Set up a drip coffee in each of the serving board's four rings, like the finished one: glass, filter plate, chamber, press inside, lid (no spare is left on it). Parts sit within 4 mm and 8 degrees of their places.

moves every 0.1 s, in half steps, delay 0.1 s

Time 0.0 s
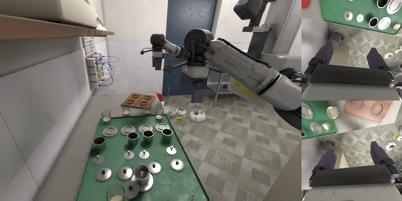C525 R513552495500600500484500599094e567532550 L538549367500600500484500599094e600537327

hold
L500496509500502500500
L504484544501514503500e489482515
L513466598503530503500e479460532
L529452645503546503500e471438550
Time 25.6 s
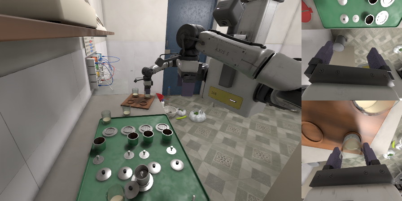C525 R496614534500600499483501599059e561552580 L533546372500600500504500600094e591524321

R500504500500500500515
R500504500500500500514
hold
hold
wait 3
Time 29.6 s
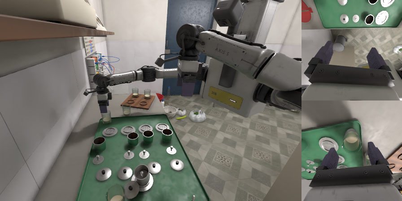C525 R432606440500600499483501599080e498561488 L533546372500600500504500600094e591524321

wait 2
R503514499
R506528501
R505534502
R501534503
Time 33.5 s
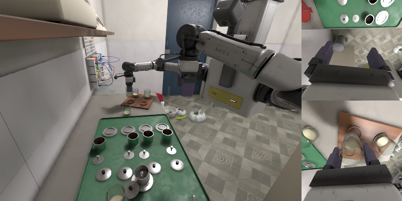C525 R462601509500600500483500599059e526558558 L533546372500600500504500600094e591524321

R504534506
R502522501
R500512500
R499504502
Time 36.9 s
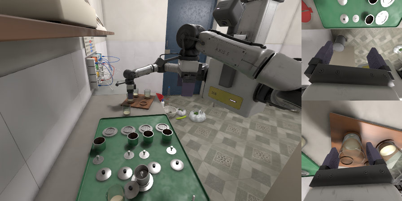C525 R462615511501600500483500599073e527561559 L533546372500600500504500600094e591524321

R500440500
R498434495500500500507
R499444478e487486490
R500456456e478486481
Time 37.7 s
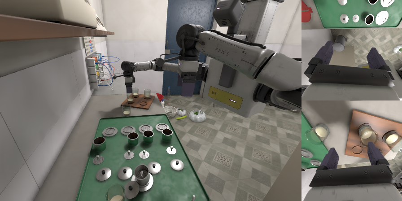C525 R462596494500600500483500599080e521558553 L533546372500600500504500600094e591524321

R496508397
R496518402
R497528415
R497534437
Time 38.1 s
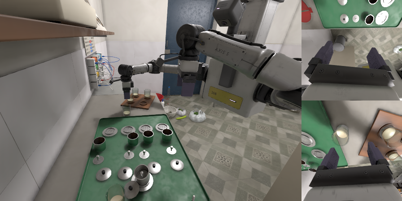C525 R462599472501600500483500599080e511560539 L533546372500600500504500600094e591524321

R499536464
R500532485
R499522497
R501514503
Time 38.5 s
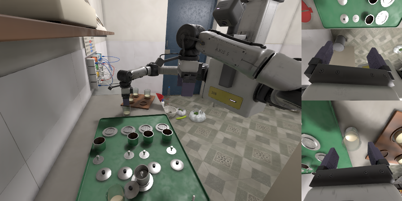C525 R462606465501600500483500599080e507563532 L533546372500600500504500600094e591524321

hold
R500502500
hold
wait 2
R498512499
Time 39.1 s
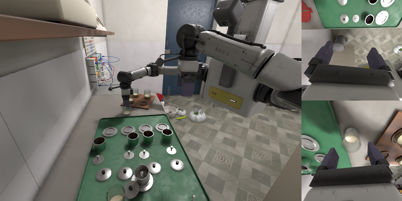C525 R462607465500600500483500599080e508563532 L533546372500600500504500600094e591524321

R499524497
R499532497
R501534498
R501534498
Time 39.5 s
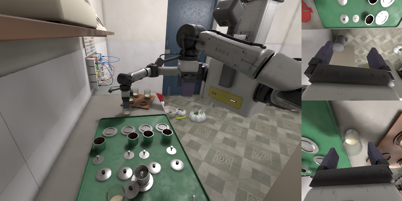C525 R461611464500600500483500599080e508565531 L533546372500600500504500600094e591524321

R500530500500500500486
R500520500
R500510500
R500504500
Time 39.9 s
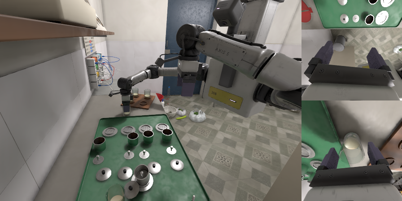C525 R461618464501600500484500599080e508568531 L533546372500600500504500600094e591524321

hold
R500500500500500500481
hold
hold
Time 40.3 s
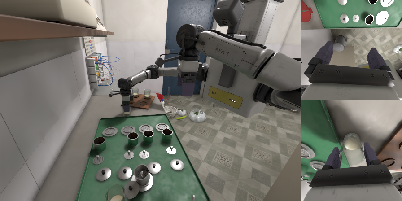C525 R461618464501600500484500599060e508568531 L533546372500600500504500600094e591524321

hold
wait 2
R504482506
R509464515
R521454531
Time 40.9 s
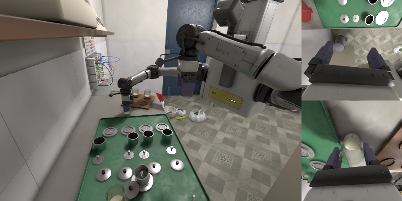C525 R462617465501600500483500599059e508567532 L533546372500600500504500600094e591524321

R533454548
R547458565
R556462576500500500500
R558466581
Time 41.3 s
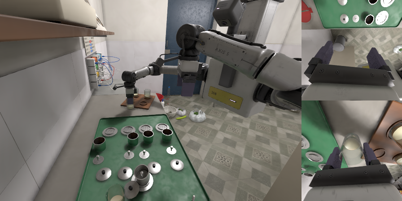C525 R468607475500600500484500599059e514563543 L533546372500600500504500600094e591524321

R558474581
R557482578
R557492574
R550506564
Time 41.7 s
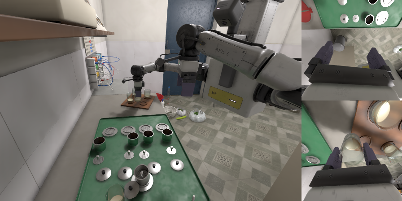C525 R481601492500600500484500599059e527559559 L533546372500600500504500600094e591524321

R538518552
R522524530
R509526513
R503520503
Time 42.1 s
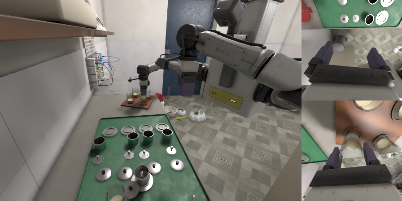C525 R489605503500600500484500599059e538557568 L533546372500600500504500600094e591524321

R500512500
hold
hold
hold
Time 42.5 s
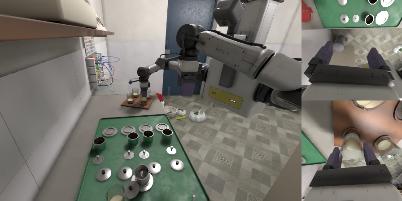C525 R490608504500600500484500599059e539557569 L533546372500600500504500600094e591524321

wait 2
R499502502
R499506502
R500510500
R498510499
R498510499
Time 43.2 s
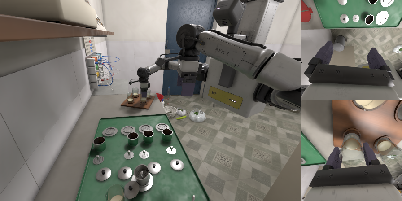C525 R490609504500600500484500599059e539557569 L533546372500600500504500600094e591524321

R499510502
R499510502
R500510500
R500510500
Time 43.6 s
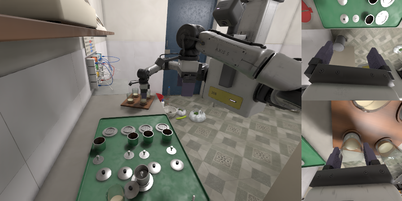C525 R489612504500600500484500599059e538557569 L533546372500600500504500600094e591524321

R500508500
R500508500
R500510500
R500508500
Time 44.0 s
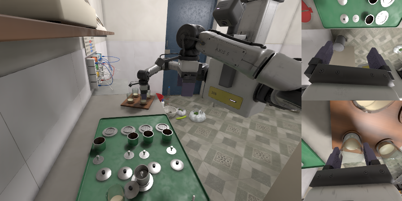C525 R489614504500600500484500599059e538558568 L533546372500600500504500600094e591524321

R500504500
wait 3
R500502500500500500514
hold
hold
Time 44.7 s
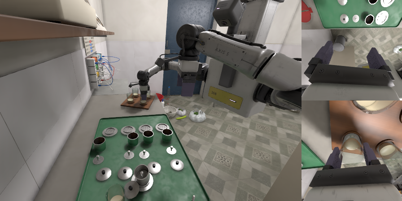C525 R489615504500600500484501599059e538558568 L533546372500600500504500600094e591524321

hold
hold
hold
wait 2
R501478498
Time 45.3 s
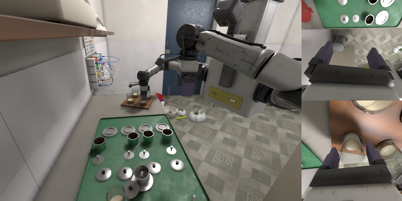C525 R489615504500600500484500599073e538558568 L533546372500600500504500600094e591524321

R501456498
R499444497
R499442493500500500503
R500452476
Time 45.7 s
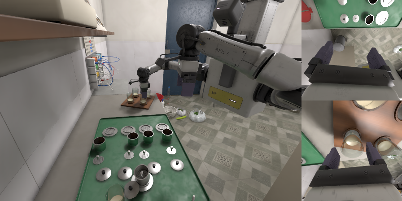C525 R489607504500600500484500599073e539557569 L533546372500600500504500600094e591524321

R503468455
R505484430e450504464
R509494407e439508451
R509504397e430510436
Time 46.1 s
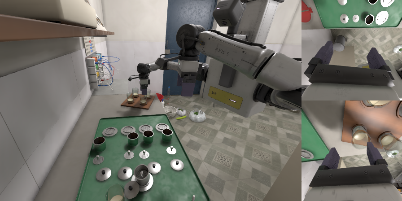C525 R490599495500600500484500599076e532557564 L533546372500600500504500600094e591524321

R508510394
R508514394
R507520396
R507524398
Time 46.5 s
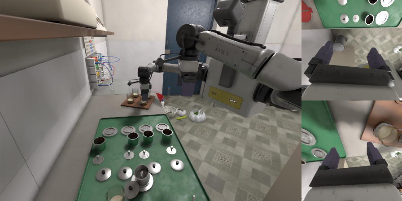C525 R492601472500600500484500599076e518560549 L533546372500600500504500600094e591524321

R509524397
R507522396e453514409
R507522398e459514405
R508528399e466514406
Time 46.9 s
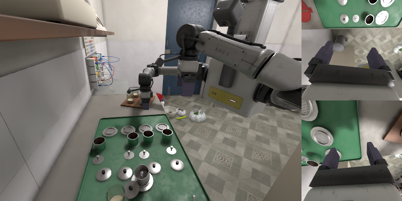C525 R494606449500600500484500599076e506564529 L533546372500600500504500600094e591524321

R509536401e473522404
R508538414
R504538432
R503536460
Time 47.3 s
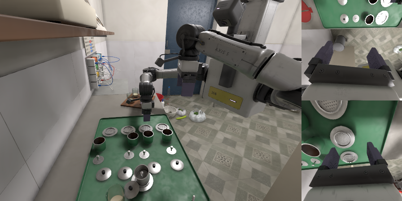C525 R496613428500600500484500599076e501569509 L533546372500600500504500600094e591524321

R501532483
R499524497
R499514502
hold
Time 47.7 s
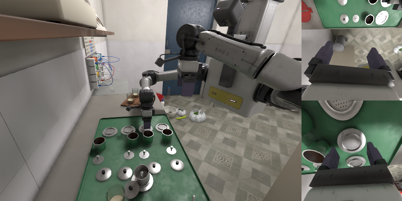C525 R497620422500600500484500599076e500572503 L533546372500600500504500600094e591524321

hold
hold
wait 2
R498512499
R498524499
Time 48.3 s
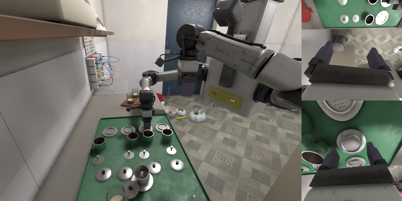C525 R497621422500600499484501599076e500573504 L533546372500600500504500600094e591524321

R500528500
R500524500500500500491
R498516499
R499508497
